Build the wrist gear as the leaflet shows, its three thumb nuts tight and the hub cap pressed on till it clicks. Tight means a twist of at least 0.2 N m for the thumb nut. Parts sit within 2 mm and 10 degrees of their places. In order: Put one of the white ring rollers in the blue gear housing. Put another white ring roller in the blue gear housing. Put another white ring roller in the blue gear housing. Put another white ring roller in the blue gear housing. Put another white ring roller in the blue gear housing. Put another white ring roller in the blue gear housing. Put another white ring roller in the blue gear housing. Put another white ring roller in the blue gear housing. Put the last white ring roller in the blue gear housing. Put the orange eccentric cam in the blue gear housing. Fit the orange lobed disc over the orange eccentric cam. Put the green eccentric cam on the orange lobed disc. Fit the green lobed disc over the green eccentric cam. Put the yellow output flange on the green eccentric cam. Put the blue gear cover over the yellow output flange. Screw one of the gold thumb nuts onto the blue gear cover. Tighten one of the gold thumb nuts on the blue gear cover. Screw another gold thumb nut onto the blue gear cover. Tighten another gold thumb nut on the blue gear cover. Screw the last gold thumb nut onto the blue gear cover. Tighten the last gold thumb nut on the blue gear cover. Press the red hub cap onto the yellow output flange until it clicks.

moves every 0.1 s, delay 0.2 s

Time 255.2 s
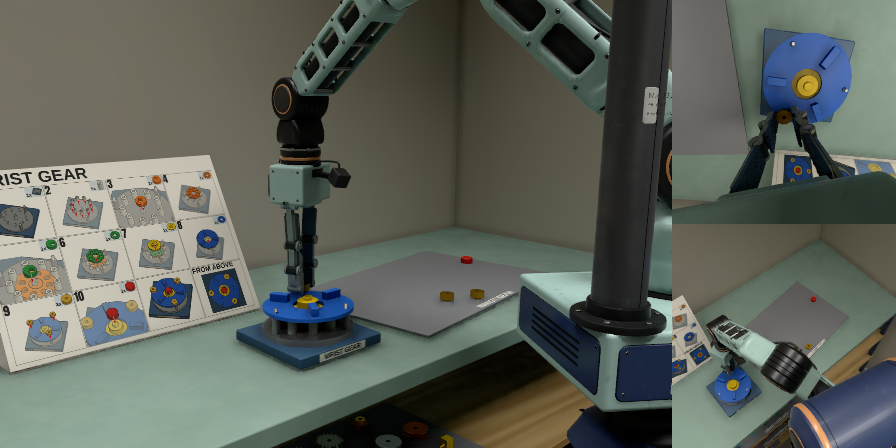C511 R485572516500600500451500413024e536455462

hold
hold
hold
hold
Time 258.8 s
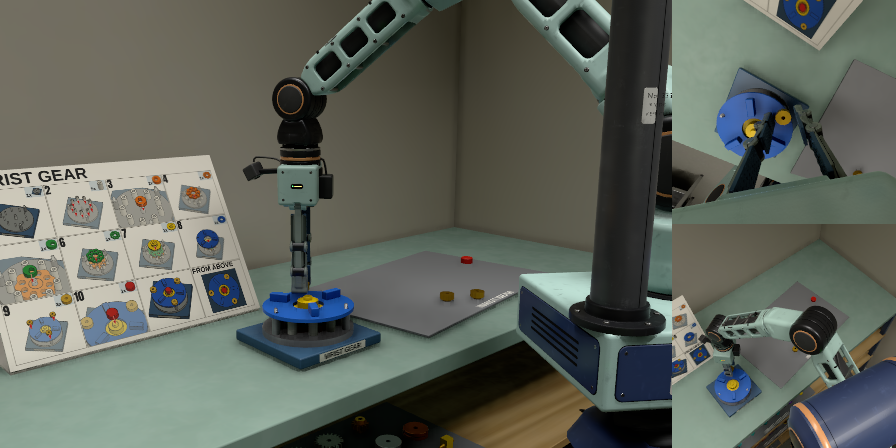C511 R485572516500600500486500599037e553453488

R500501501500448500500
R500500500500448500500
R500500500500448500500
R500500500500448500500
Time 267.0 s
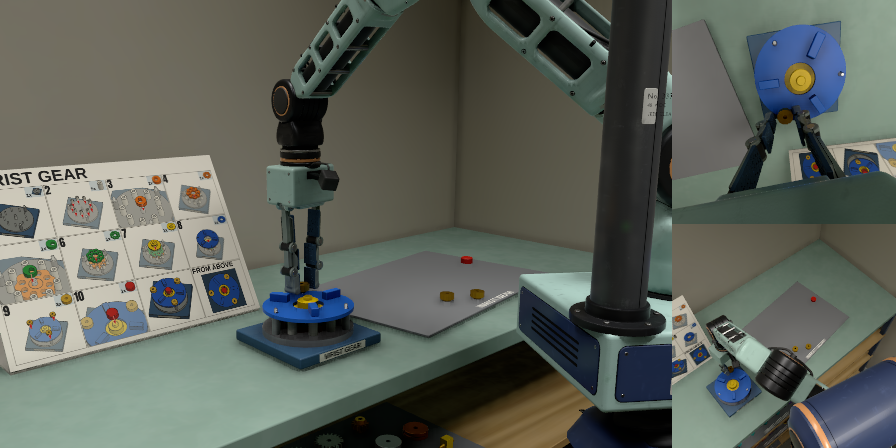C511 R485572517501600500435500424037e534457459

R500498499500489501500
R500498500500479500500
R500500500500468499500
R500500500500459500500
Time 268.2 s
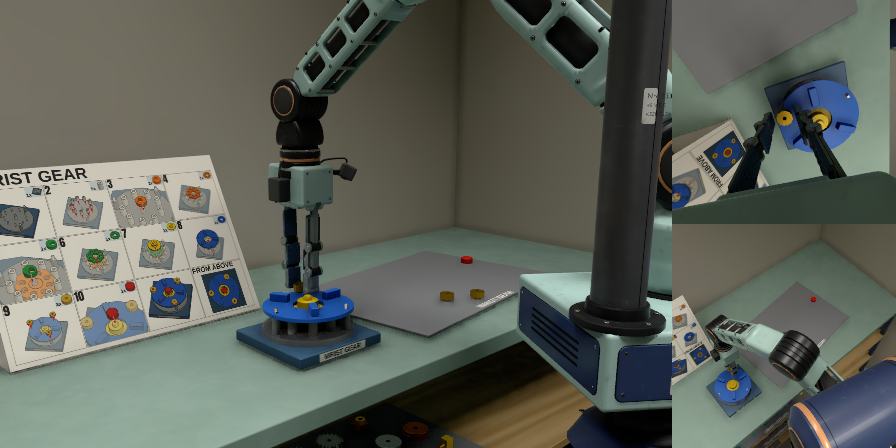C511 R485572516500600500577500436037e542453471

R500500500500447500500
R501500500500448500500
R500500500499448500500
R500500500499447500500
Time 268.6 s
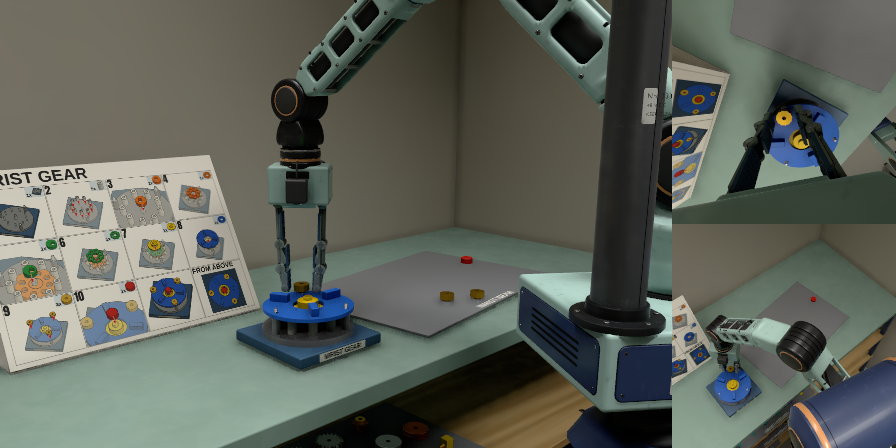C511 R485572516500600500600500501037e545452475

R500500500500448500500
R500500499500448500500
R500500500500448500500
R500500500500447500500
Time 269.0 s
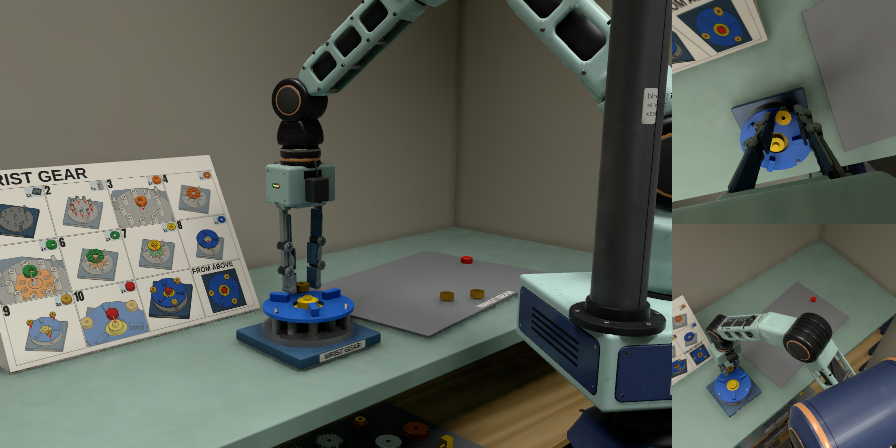C511 R485572516500600500569500573037e549452481

R500501499500447500500
R500501500500448500500
R500500501499448500500
R499499501499448500500
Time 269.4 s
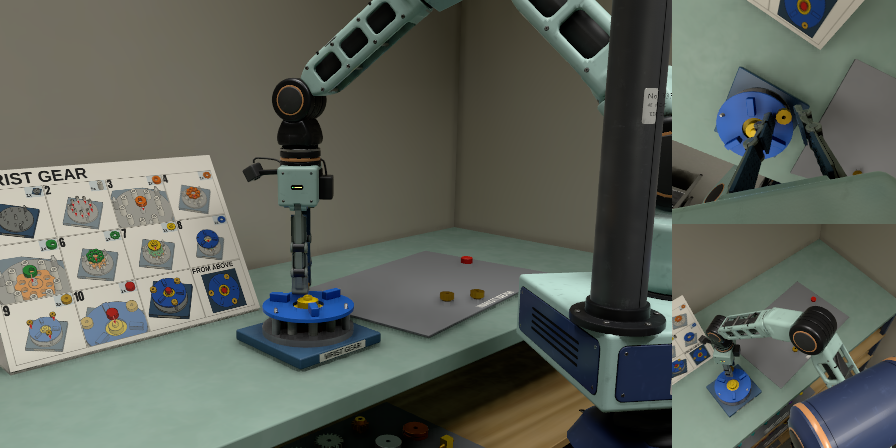C511 R485572516500600500496500600037e552453487

R500500500500447500500
R501500500500447500500
R501499500500448500500
R500499500500449501500
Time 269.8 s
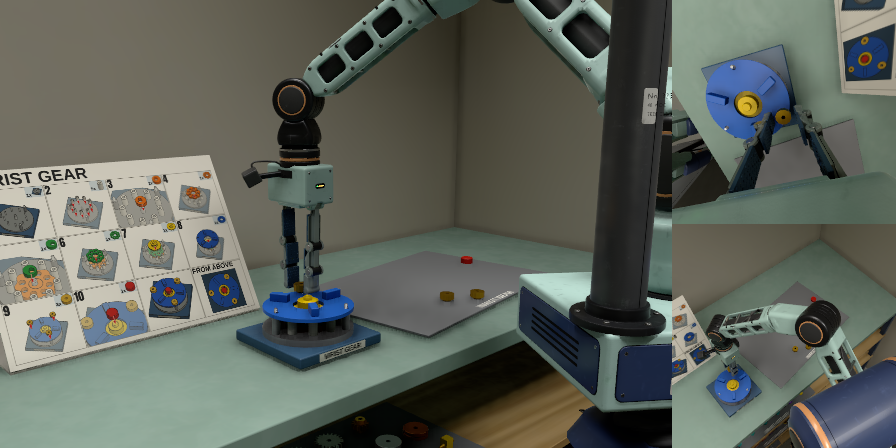C511 R485572516500600500425500566037e556455493

R500500500500447501500
R500500500500448500500
R500500500500448500500
R500500500500453500500
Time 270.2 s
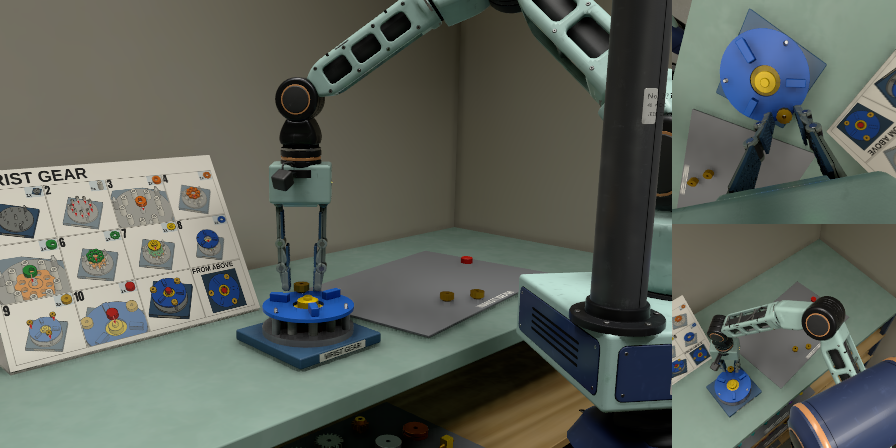C511 R485572516500600500402500483037e561459501

R500501500500463500500
R499501500500476500500
R500500500499489500500
R500500500
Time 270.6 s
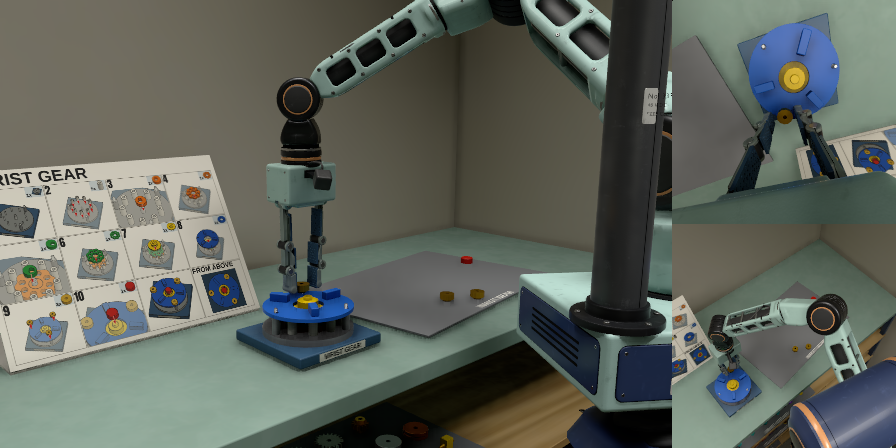C511 R485572516500600500431500427037e563462505

hold
hold
R500500500501500500485
hold
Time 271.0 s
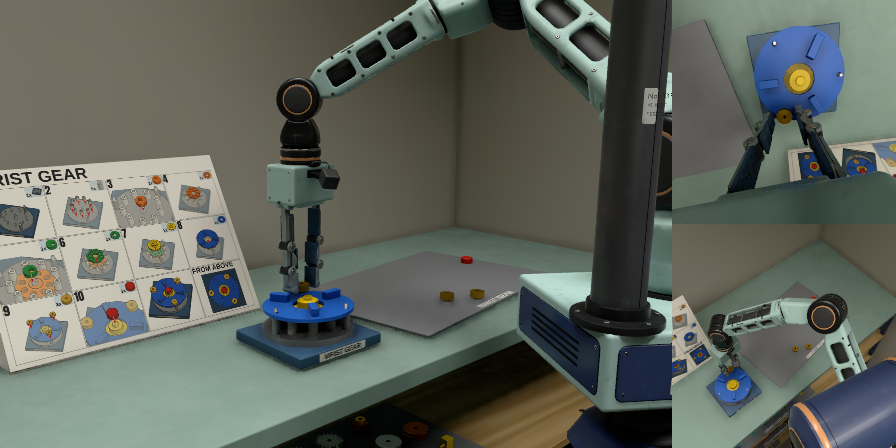C511 R485572516500600499435499424037e563462506

hold
hold
R501500500
hold
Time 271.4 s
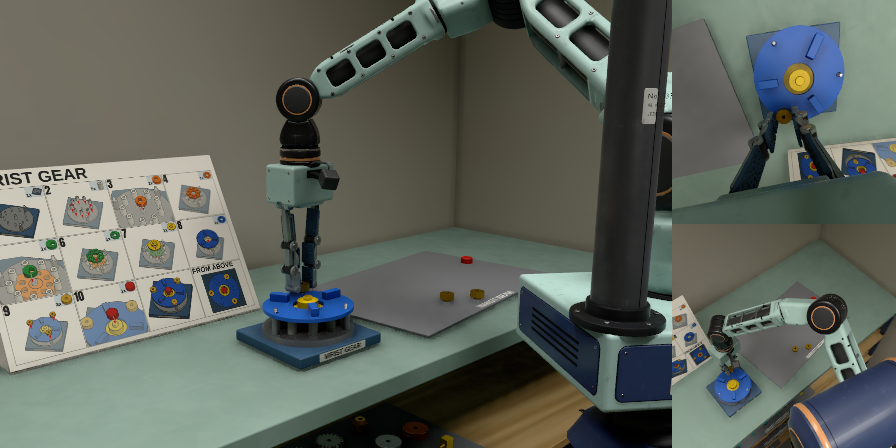C511 R485572516500600500435500424025e563462506

R501500500500500500496
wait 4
R501500500499508500500
R501501500499517500500
R501501500500525499500
R501501500500531499500
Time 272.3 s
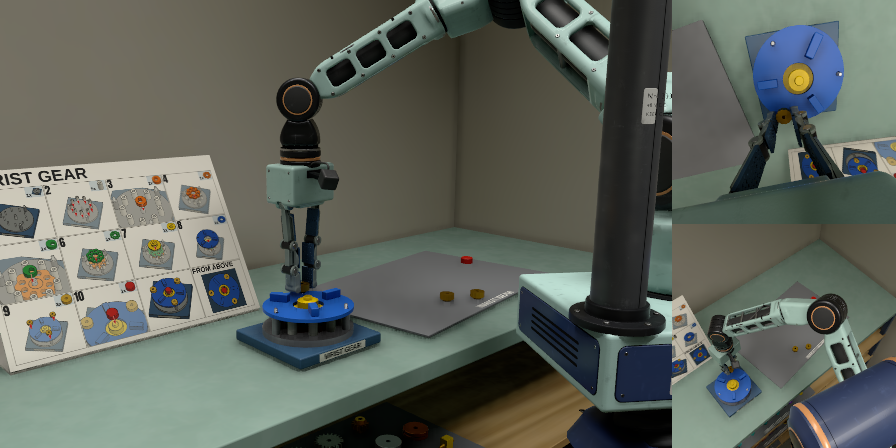C511 R485572516500600500432500427025e563462505

R500501500500534500500
R500501500500534500500
R500501500500534499500
R499501500500534499500
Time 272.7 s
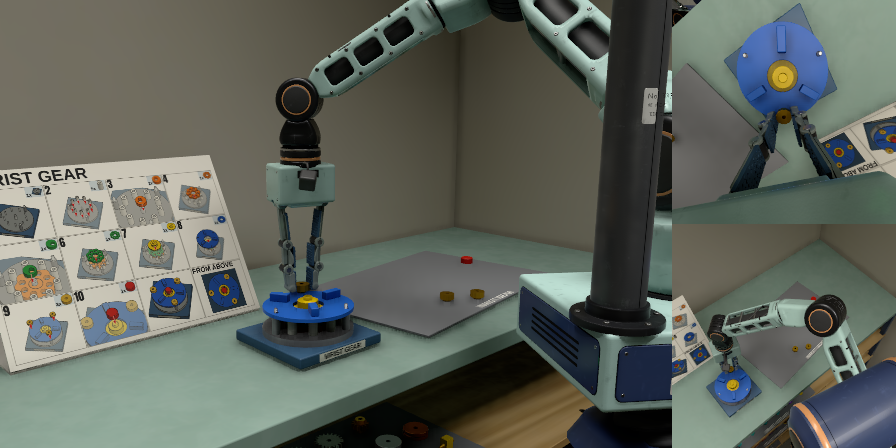C511 R485572516500600500407500463025e561460502

R499501500500534500500
R499501501500534500500
R499501500500533500500
R499501500501534500500
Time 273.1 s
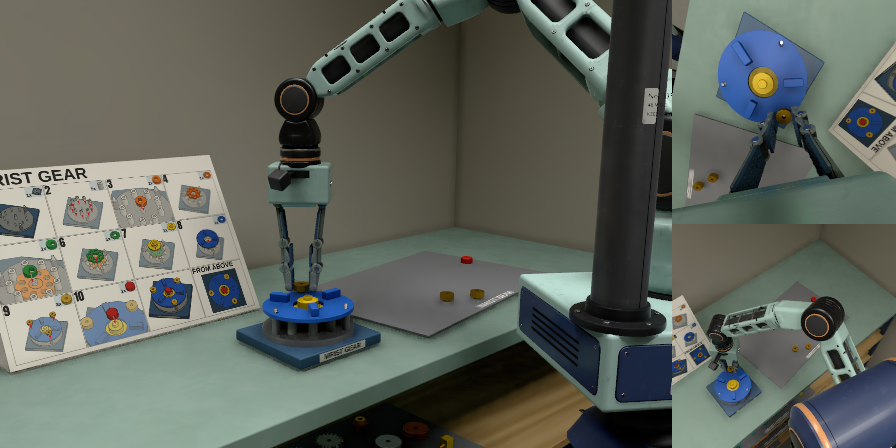C511 R485572516500600499401500515025e559457498

R500501500501534499500
R500501500500534500500
R500501500500534500500
R500501500500532500500
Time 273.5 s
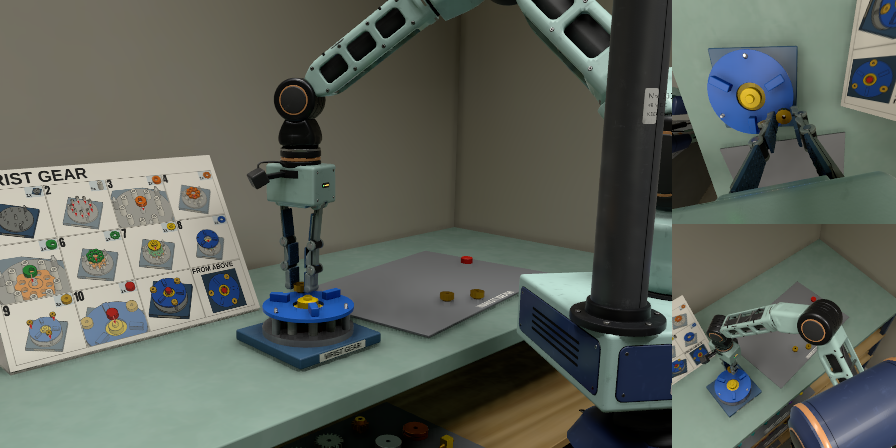C511 R485572516500600500421500562025e556455494

R500501500500527499500
R500501500500519499500
R500501500500509500500
R500501500500503500500
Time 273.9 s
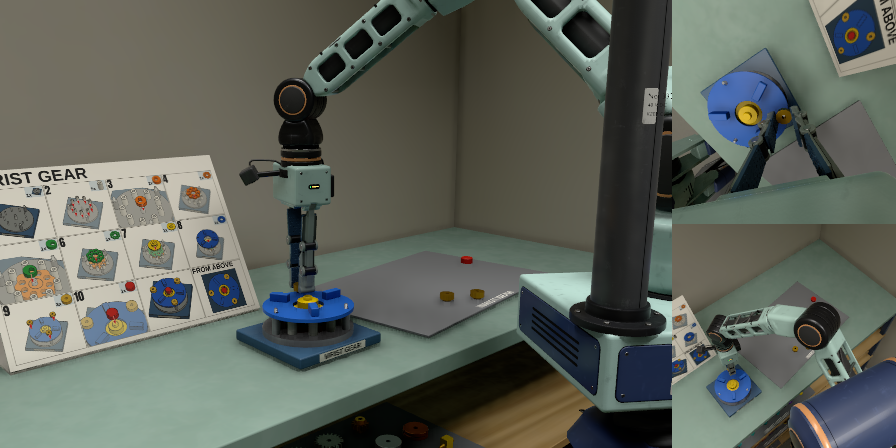C511 R485572516500600500459500591025e554454490

hold
hold
R500501500500507500500
R500501500500516500500
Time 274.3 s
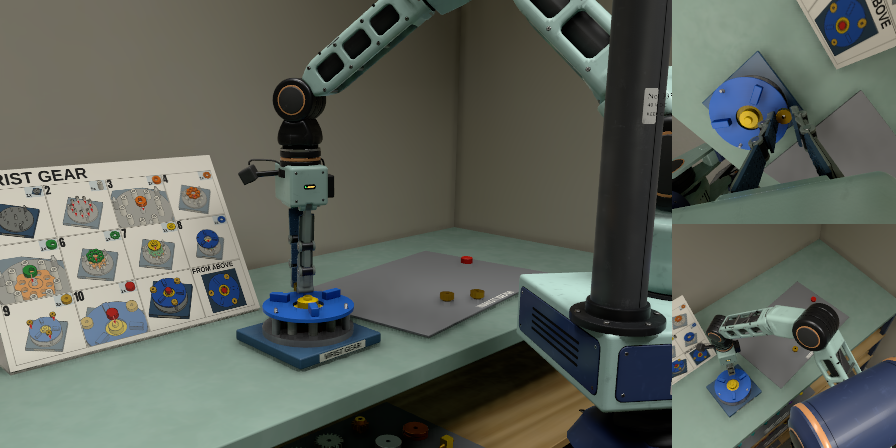C511 R485572516500600500467500594025e554454490

R500501500500525500500
R500501500500533500500
R500501500500536500500
R499501500500536500500
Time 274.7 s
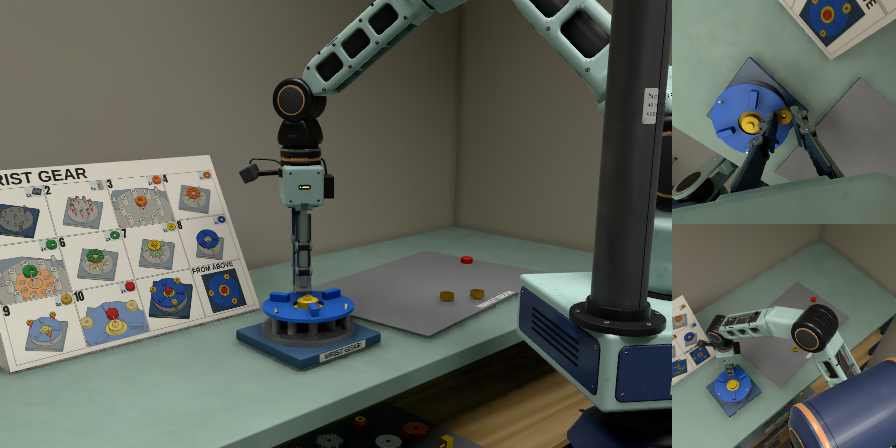C511 R485572516500600500489500599025e553453488

R500501500500536500500
R500501501500537500500
R500501501500537500500
R500501501500535500500
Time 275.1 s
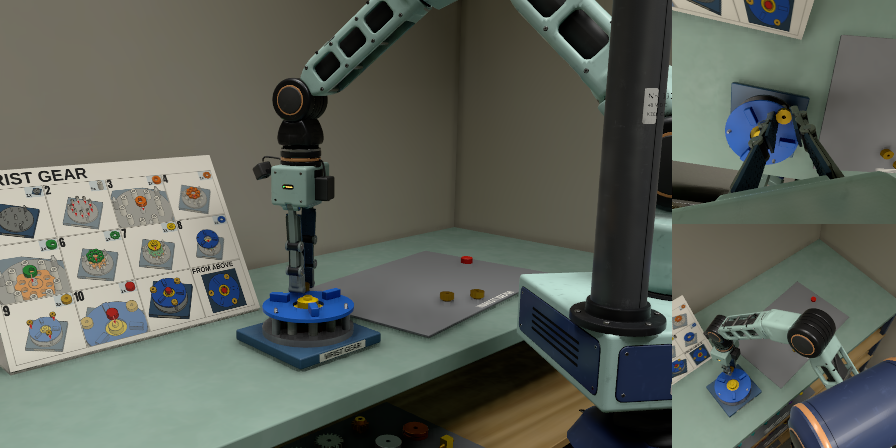C511 R485572516500600500549500587025e550452483

R500501501500528500500
R500501501500521499500
R500501501500511499500
hold
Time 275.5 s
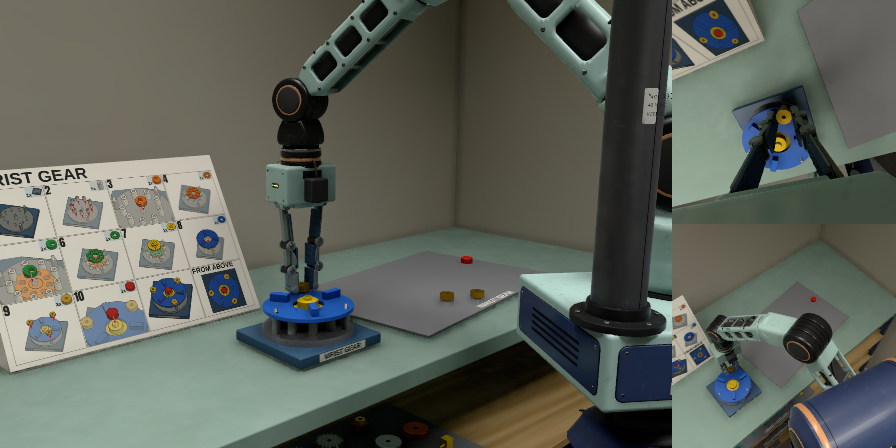C511 R485572516500600500582501558024e548452480

hold
R500501501501507500500
R500501501501516500500
R500502501500526500500
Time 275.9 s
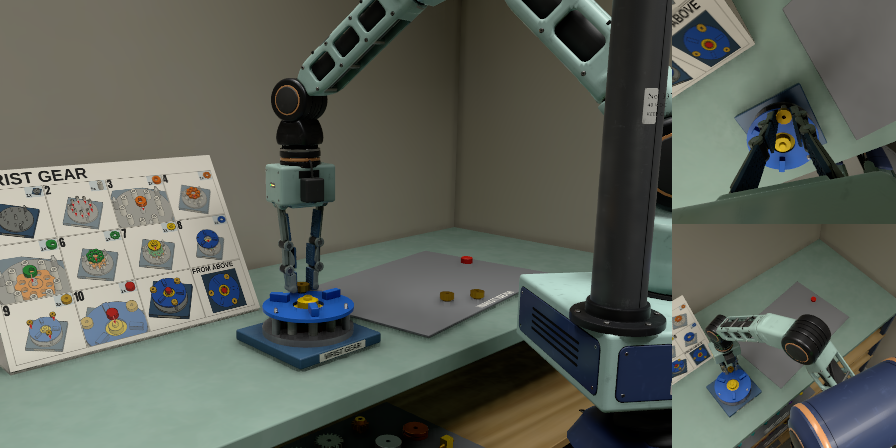C511 R485572516500600499588500548025e547452479

R500502501500533500500
R500501501500535500500
R500501501500536500500
R500501501501536499500
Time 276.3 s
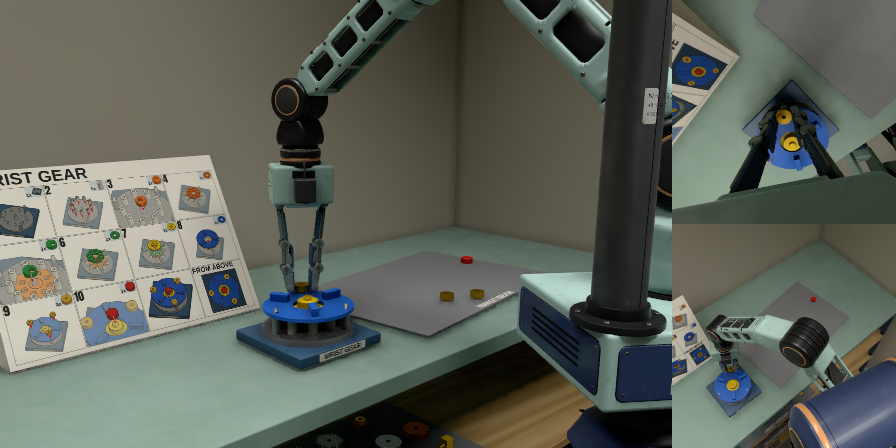C511 R485572516500600499599500514025e546452477

R500501501501537499500
R500500501500537500500
R500500501500535500500
R500500501501528500500
